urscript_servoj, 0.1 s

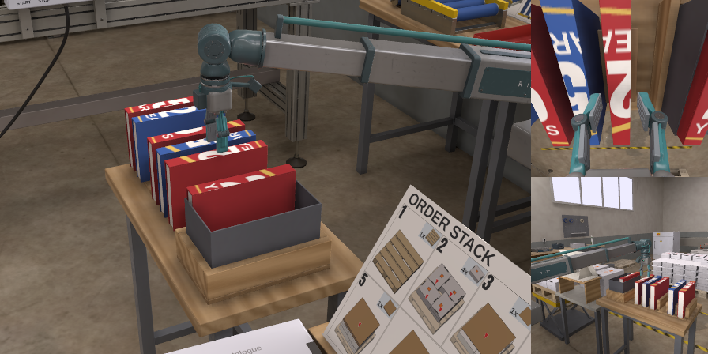R joints 22 98 209 197 0 -98 159, 847 -317 200, 0 0 -100, 1 100 0, 48. Torso joints 614. Camera 1401 1028 935, -39 -78 -50, -90 45 1
servoj([0.3778, 1.7045, 0.209, 0.197, -0.0041, -1.7059, 2.7683])
rq_move(128)
set_torso([0.614])

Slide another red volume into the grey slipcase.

servoj([0.3777, 1.6817, 0.208, 0.196, -0.0042, -1.6831, 2.7684])
